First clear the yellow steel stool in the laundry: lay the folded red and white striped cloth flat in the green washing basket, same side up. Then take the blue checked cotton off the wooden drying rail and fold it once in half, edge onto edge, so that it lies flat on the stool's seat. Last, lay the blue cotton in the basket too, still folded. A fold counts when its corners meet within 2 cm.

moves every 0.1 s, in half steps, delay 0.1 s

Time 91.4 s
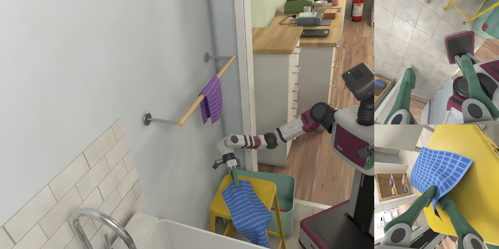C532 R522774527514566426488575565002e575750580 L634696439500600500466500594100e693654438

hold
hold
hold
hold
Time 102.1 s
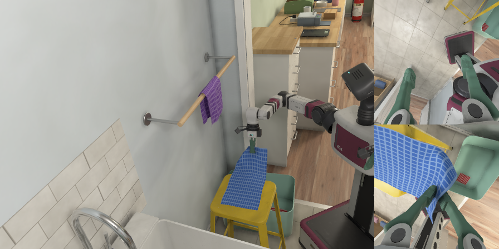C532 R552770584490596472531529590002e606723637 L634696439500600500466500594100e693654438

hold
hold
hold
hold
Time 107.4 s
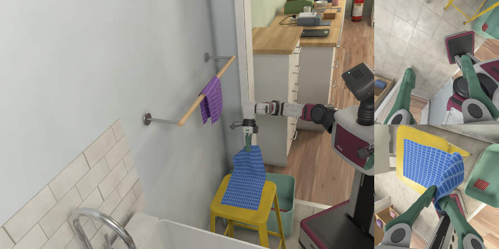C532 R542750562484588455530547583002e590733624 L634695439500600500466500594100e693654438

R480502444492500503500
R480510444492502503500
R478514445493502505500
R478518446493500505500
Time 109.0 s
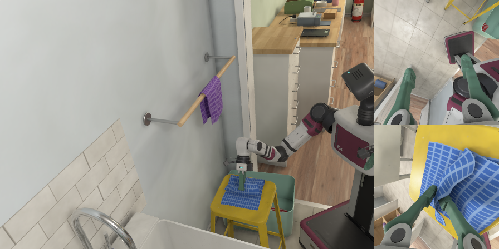C532 R526774520483585450529553580002e584763567 L634695439500600500466500594100e693654438

R484522458527502490500
R484516460531500490500
R485514466531500490500
R491510479520500495500
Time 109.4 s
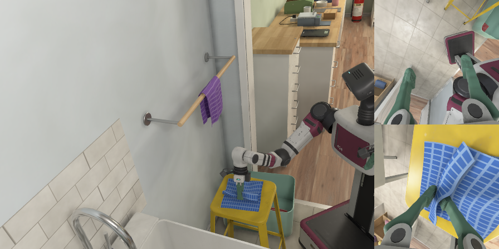C532 R523778511490595469533532589002e581754549 L634695439500600500466500594100e693654438

hold
hold
hold
R498506500
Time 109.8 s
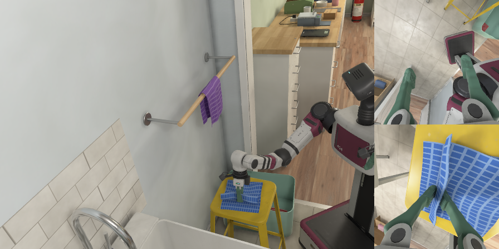C532 R522778509490596475533527591002e580749544 L634695439500600500466500594100e693654438

hold
hold
hold
hold
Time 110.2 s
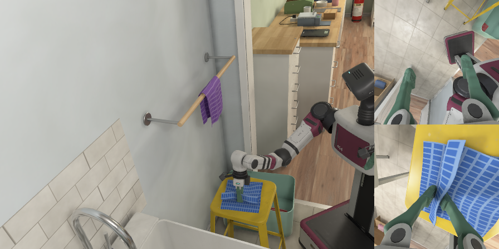C532 R522778509490596475533527591002e580749544 L634695439500600500466500594100e693654438

hold
hold
hold
hold
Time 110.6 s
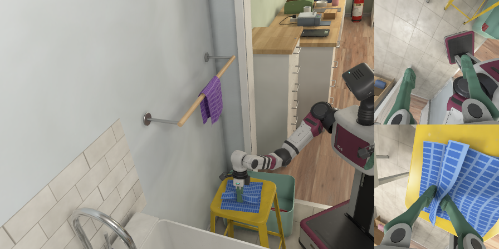C532 R522778509490596475533527591002e580749544 L634695439500600500466500594100e693654438

hold
hold
hold
hold
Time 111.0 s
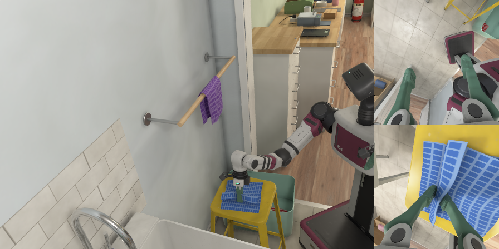C532 R522778509490596475533527591002e580749544 L634695439500600500466500594100e693654438

hold
hold
hold
R502498498504498497500
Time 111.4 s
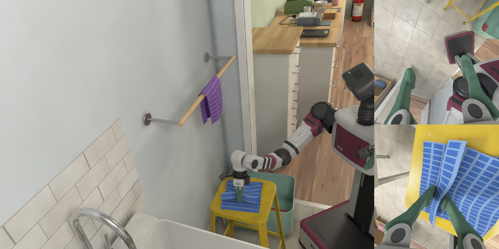C532 R522778509490596475533527591002e580749544 L634695439500600500466500594100e693654438

R507492493511494494500
R509494491515492494500
R507498491515492494500
R505504491517494494500
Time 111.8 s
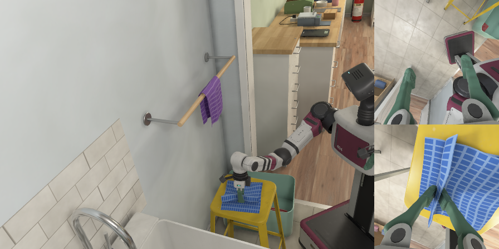C532 R524777507496599485529516594002e579744539 L634696439500600500466500594100e693654438

R505510491518494496500
R503508494512496498500
R500504498
hold
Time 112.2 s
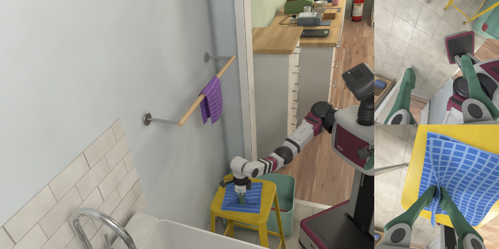C532 R525779505498600494526507596002e579739535 L634695439500600500466500594100e693654438

hold
hold
hold
hold
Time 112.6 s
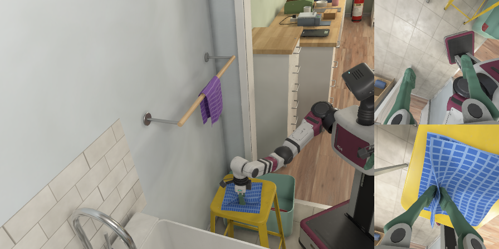C532 R525779505498600494526507596002e579739535 L634695439500600500466500594100e693654438

hold
R499502496498500500510
R499502490496500501521
R496500486496500501500
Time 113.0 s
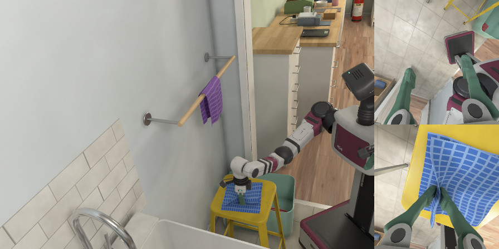C532 R525779505498600493526507596002e579739535 L634695439500600500466500594100e693654438

R496500486494500501532
R496498488494500501500
R496498488494500501500
R492496475486500504500
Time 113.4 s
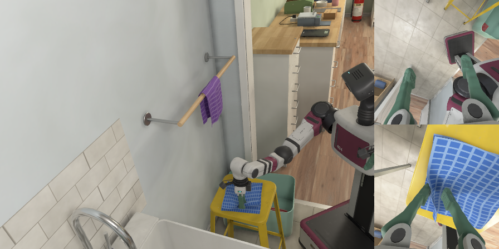C532 R524779502497599489526511596028e579738534 L634696439500600500466500594100e693654438

R489496461479500507500
R486494458477500507500
R486490460475500508500
R490476471475502508500
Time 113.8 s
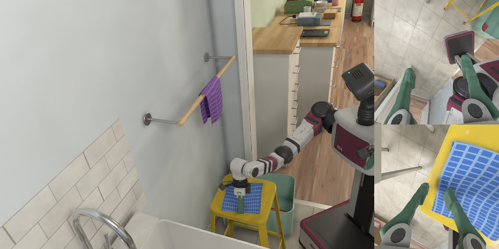C532 R521777494493596474525526593035e579738534 L634696439500600500466500594100e693654438

R496460488478502505500
R503450508480500505500
R507448523479500507500
R510454543477500507500
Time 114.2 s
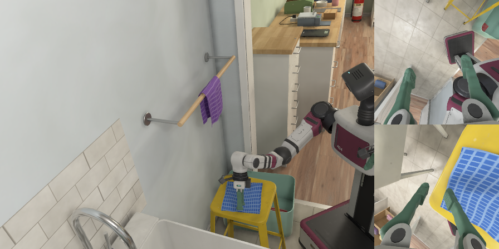C532 R521768493488590459524543587035e579742538 L634696439500600500466500594100e693654438

R517464560477498505500
R520472572478498503500
R521480580480500503500
R524490582484500504500
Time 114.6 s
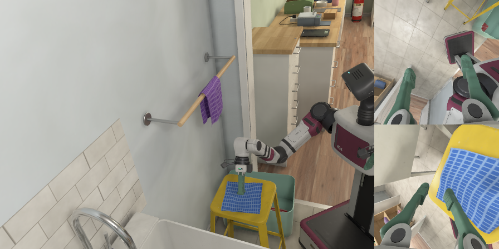C532 R525760506484581444522558578035e579753553 L634696439500600500466500594100e693654438

R524498582486498502500
R524506583490498499500
R523510578492498499500
R515508548
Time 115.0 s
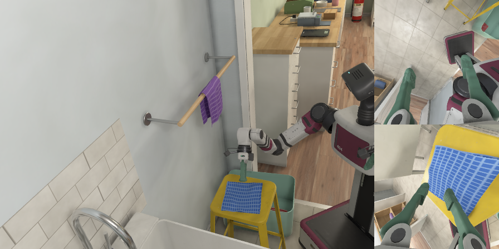C532 R530760525482575437520566573035e581760577 L634696439500600500466500594100e693654438

hold
R500500500
hold
hold
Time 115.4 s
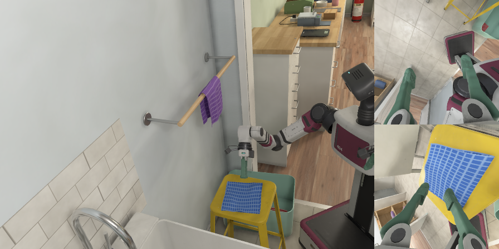C532 R531761528483575436520567572035e583760587 L634696439500600500466500594100e693654438

hold
hold
R500498502
hold
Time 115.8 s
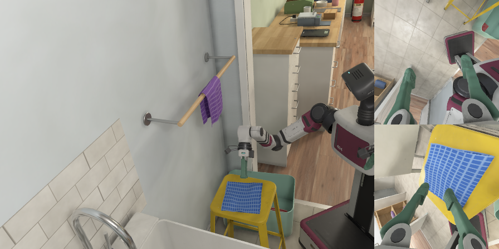C532 R531761529483575436520567572035e583760587 L634696439500600500466500594100e693654438

R500500502
hold
hold
R487522492502506500500
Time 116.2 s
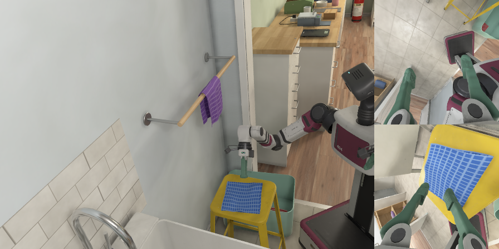C532 R531761529483575436520567572035e583759587 L634695439500600500466500594100e693654438

R473542484502512500500
R471548482502514500500
R474546486502512500500
R484540490502508502500
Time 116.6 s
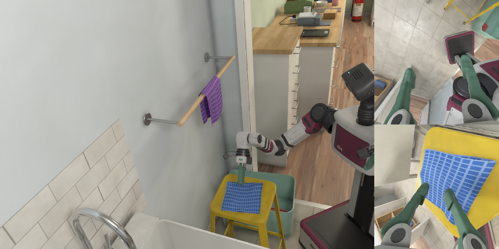C532 R526769526478575438526566571035e584763580 L634696439500600500466500594100e693654438

R493532495
R498526498
R500522500
R500512500
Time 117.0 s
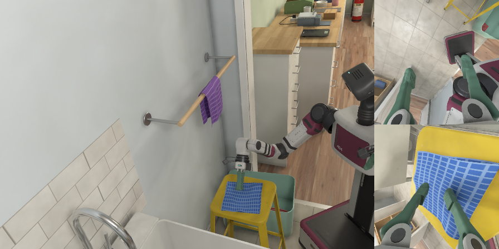C532 R524776525476576439527565571035e587766576 L634695439500600500466500594100e693654438

hold
hold
hold
hold
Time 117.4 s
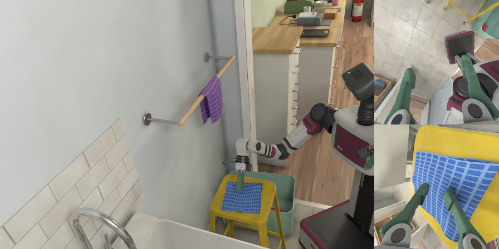C532 R524777525476576439527565571035e588767576 L634696439500600500466500594100e693654438

R502500498
hold
hold
hold
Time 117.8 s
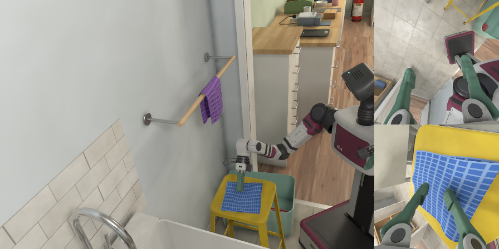C532 R524777524476576439527565571035e588767575 L634696439500600500466500594100e693654438

R500502500
R500506500
hold
hold
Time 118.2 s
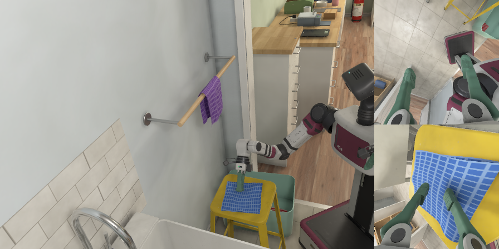C532 R524777524476576439527565571034e588767575 L634695439500600500466500594100e693654438

hold
R503502508
R508502515
R513502522
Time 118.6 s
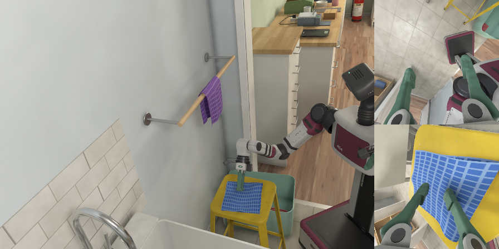C532 R525777525476576439527565571034e588767576 L634696439500600500466500594100e693654438

R514502528
R514502530
R516502530
R516502530500500498500
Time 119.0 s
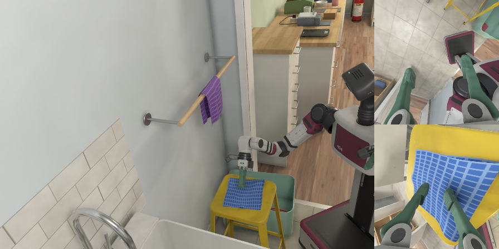C532 R528777531476576439527566571034e590768583 L634696439500600500466500594100e693654438

R516502530
R516502530
R514502528
R509502519
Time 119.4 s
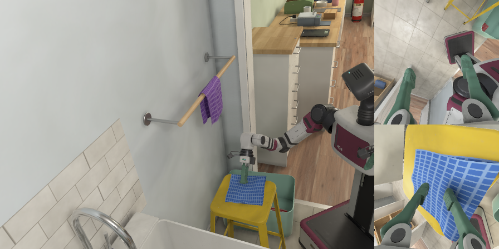C532 R532777537476576439527565571034e593768591 L634696439500600500466500594100e693654438

hold
hold
hold
R503502508500508500500
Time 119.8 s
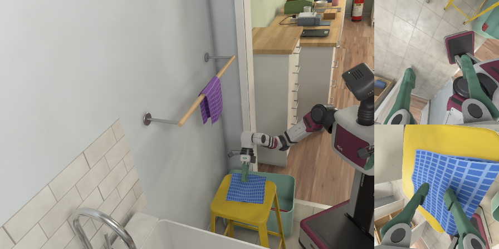C532 R532777539476576439527565570034e594768595 L634696439500600500466500594100e693654438

R506502513500514500500
R508502515500516500500
R506498515500516500500
R504484512500512500500
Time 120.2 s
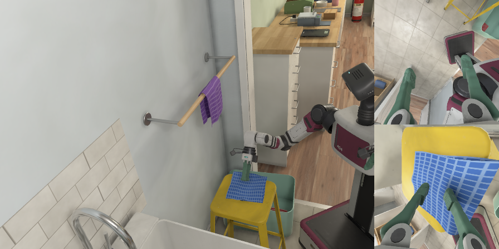C532 R534777542470575441534566567034e597769596 L634696439500600500466500594100e693654438

R503468508500506500504
R508468517494500503500
R515476534487496506510
R523488551479494511500
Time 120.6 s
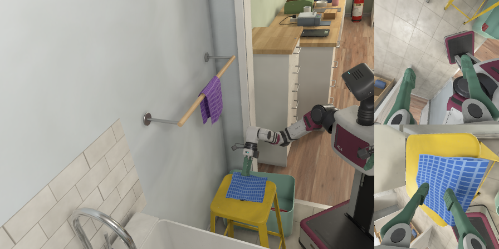C532 R536771546467572439534569563037e599764609 L634696439500600500466500594100e693654438

R531496560476494514513
R532502558474492514500
R527508551471492512503
R519522538471494512500
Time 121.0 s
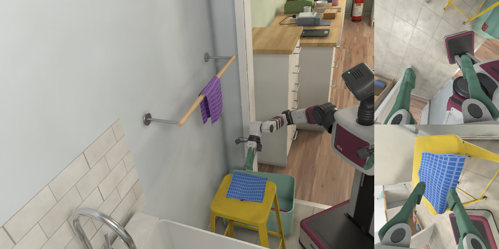C532 R542771558465558427525581552051e611750630 L634695439500600500466500594100e693654438

R512532529472496514500
R509540523470496514500
R506538517472496514500
R505522507483498508500
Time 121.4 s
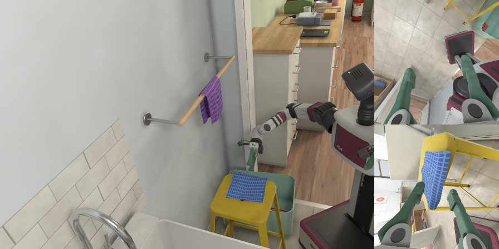C532 R544780564462534414514594531053e621746636 L634695439500600500466500594100e693654438

R502504500494498503503
hold
hold
hold
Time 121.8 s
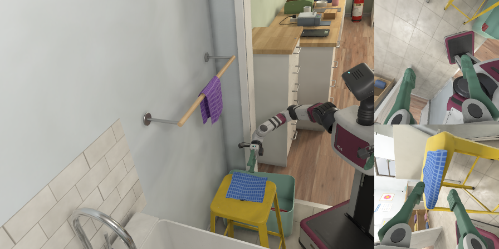C532 R545780564462531413512595528054e621747636 L634696439500600500466500594100e693654438

hold
hold
hold
R496506482500500500496
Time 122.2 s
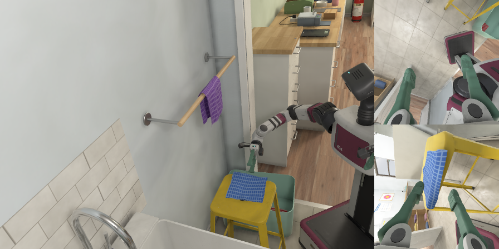C532 R545780564463531413512595528056e621747636 L634696439500600500466500594100e693654438

R489510467500500500493
R487510463
R487508463502500500489
R487504467
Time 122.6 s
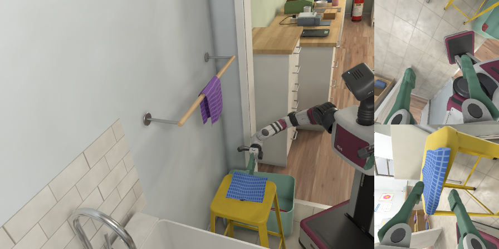C532 R542782558463531413512595528055e620755630 L634696439500600500466500594100e693654438

R488502471
R494502483
hold
hold
